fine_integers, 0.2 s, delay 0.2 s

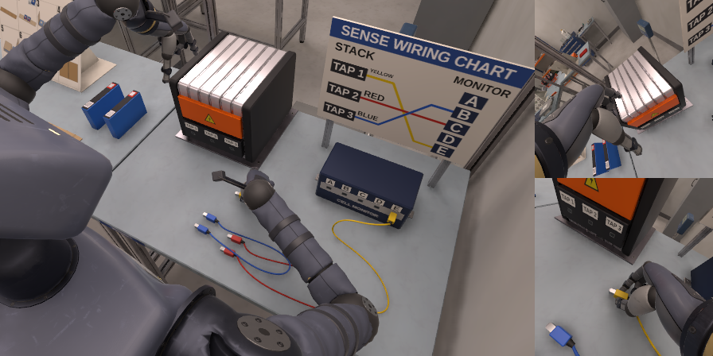R 497 39 873, -6 33 -94, 98 18 0, 3, tips 15 34 124, 16 59 125, 6 44 71, -10 40 63, -21 40 57. L 565 231 1200, 0 0 -100, -100 0 0, 72, tips 15 12 123, 16 -105 124, 6 -44 75, -10 -40 66, -22 -39 60. Base. Camera 35 -267 1692, 53 27 -80, 46 -89 1
49669,3918,87317,-18289,-22021,-3160,282,1530,3352,12409,1577,5860,12504,642,4408,7143,-951,4042,6291,-2102,3956,5711,56514,23127,119973,22216,-22200,-3,7205,1516,1230,12299,1559,-10548,12382,612,-4404,7483,-997,-3985,6617,-2158,-3877,5975,0,0,0

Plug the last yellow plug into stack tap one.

48321,3816,87588,-11395,-25771,-1941,0,1601,4085,12226,1682,5251,12343,646,4416,6657,-950,4041,5937,-2073,3962,5392,56512,23125,119977,22221,-22199,-8,7199,1508,1201,12308,1574,-10566,12422,664,-4329,7505,-1002,-3992,6613,-2102,-3875,6018,-5,0,-1
